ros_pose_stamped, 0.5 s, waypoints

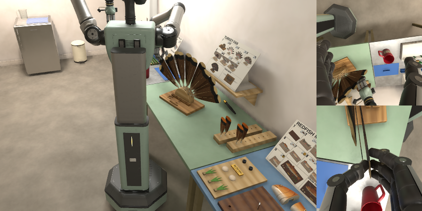R 517 -189 285, -31 -12 -94, -60 80 9, 0, tips 0 -8 144, 23 7 147, 0 6 147, -23 6 147. L 479 200 563, 0 0 -100, 99 16 0, 126, tips 0 76 145, 23 -74 147, 0 -74 147, -23 -74 147. Base. Camera -1522 -188 1120, 84 0 -54, 2 -100 1
right_pose: {position: {x: 0.5171, y: -0.1893, z: 0.2848}, orientation: {x: 0.319, y: -0.933, z: 0.007, w: 0.168}}
right_gripper: {position: 0.0000}
right_thumb: {thumb_x: 0.0000, thumb_y: -0.0080, thumb_z: 0.1443}
right_index: {index_x: 0.0230, index_y: 0.0074, index_z: 0.1465}
right_middle: {middle_x: 0.0000, middle_y: 0.0064, middle_z: 0.1469}
right_ring: {ring_x: -0.0230, ring_y: 0.0064, ring_z: 0.1465}
left_pose: {position: {x: 0.4793, y: 0.2003, z: 0.5627}, orientation: {x: -0.649, y: -0.761, z: 0.003, w: 0.000}}
left_gripper: {position: 0.1261}
left_thumb: {thumb_x: 0.0000, thumb_y: 0.0757, thumb_z: 0.1449}
left_index: {index_x: 0.0230, index_y: -0.0741, index_z: 0.1465}
left_middle: {middle_x: 0.0000, middle_y: -0.0741, middle_z: 0.1465}
left_ring: {ring_x: -0.0230, ring_y: -0.0741, ring_z: 0.1465}
base: {forward: 0.0000, left: 0.0000, turn_left: 0.000}

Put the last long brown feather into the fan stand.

right_pose: {position: {x: 0.5193, y: -0.1916, z: 0.2794}, orientation: {x: 0.319, y: -0.932, z: 0.009, w: 0.171}}
right_thumb: {thumb_x: 0.0000, thumb_y: 0.0012, thumb_z: 0.1402}
right_index: {index_x: 0.0230, index_y: 0.0040, index_z: 0.1453}
right_middle: {middle_x: 0.0000, middle_y: -0.0016, middle_z: 0.1437}
right_ring: {ring_x: -0.0230, ring_y: 0.0017, ring_z: 0.1442}
left_pose: {position: {x: 0.4792, y: 0.2004, z: 0.5626}, orientation: {x: -0.648, y: -0.761, z: 0.002, w: 0.001}}
base: {forward: 0.0001, left: 0.0000, turn_left: 0.000}
